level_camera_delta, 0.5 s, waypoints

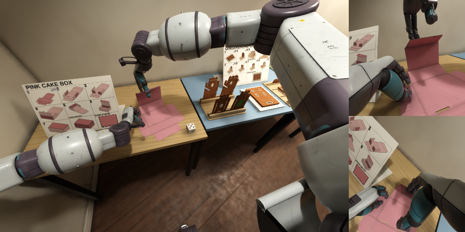R -163 448 566, 14 96 -25, -47 29 83, 94, tips 21 1 153, 29 115 154, 6 115 155. L -223 614 519, 22 83 51, 45 38 -81, 14, tips 21 -41 153, 30 -75 154, 6 -76 155. Base. Camera 643, 0 76 65, 100 0 0

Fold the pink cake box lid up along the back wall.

R543522424505500503499t500499500i500500500m500498500 L500508498499500500517t492517503i500500500
